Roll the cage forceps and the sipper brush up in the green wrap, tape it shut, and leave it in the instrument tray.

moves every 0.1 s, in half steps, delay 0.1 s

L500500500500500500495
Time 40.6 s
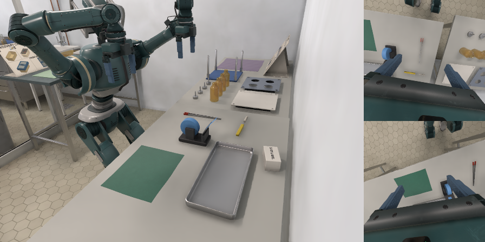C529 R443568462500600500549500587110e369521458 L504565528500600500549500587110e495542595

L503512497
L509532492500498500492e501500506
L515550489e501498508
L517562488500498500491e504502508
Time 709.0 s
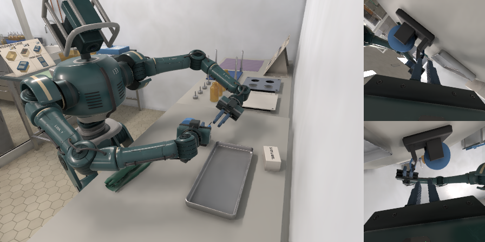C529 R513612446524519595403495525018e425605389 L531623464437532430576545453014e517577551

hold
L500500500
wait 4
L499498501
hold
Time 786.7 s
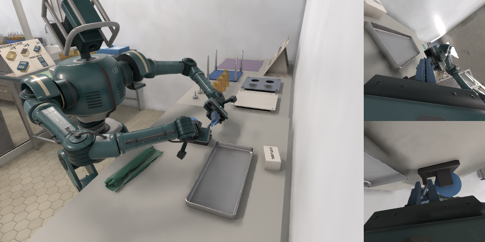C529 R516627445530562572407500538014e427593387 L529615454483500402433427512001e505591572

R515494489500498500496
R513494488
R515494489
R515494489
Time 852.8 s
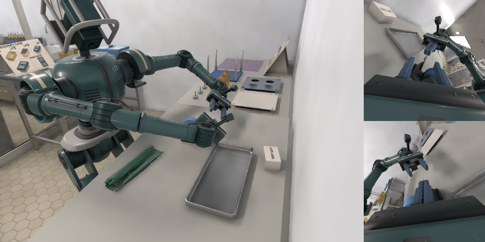C529 R529616456526532591568561459001e443581409 L534616472480513403423437507050e500583580

R503494506491490502500
R502490509490490498500e516528553
R501496504490492501500e514532557
R501504499496498504500e509522540 Le499500501
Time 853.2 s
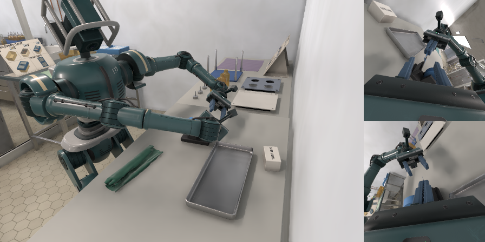C529 R530615457518539590571559460001e446585420 L534616472480513403423437508050e500584580

Re503508519
R499500499
hold
hold
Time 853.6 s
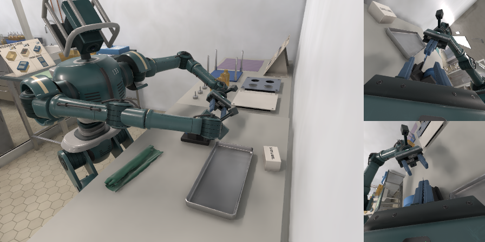C529 R530616457518540590570559460001e446587422 L534616472480513403423437508050e500584580

hold
R506500500494504497500e489480456
R504500502489508494500e476458411
R500494500488510489500e470452408 L500500500
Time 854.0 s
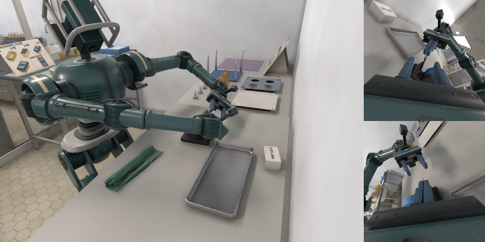C529 R530616457520543588570557456001e444583414 L534616472480513403423437508050e500583580

R496496501489512491500
R497496503488512492500
R499496501488512492500
R499496501486512491500
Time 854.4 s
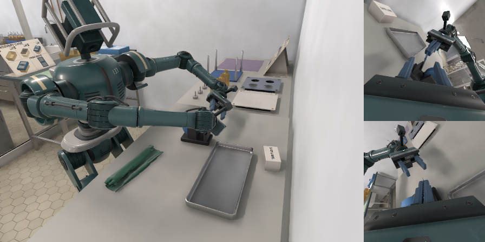C529 R529616457530549582569548445001e439575402 L534616472480513403423437508050e500583580

R500496500488510489500
R499496501488512489500
R499496501489514491500
R499496501489514491500
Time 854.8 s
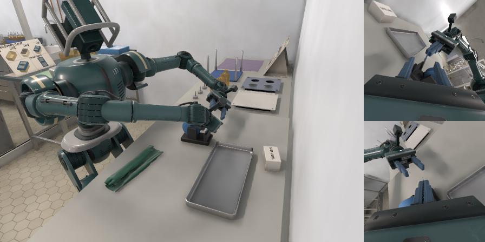C529 R529615458542554573566537435001e436568398 L534616472480513403423437508050e500583580

R499496501489514491500
R499496501488514489500
R499496501488514489500
R499496501488514489500
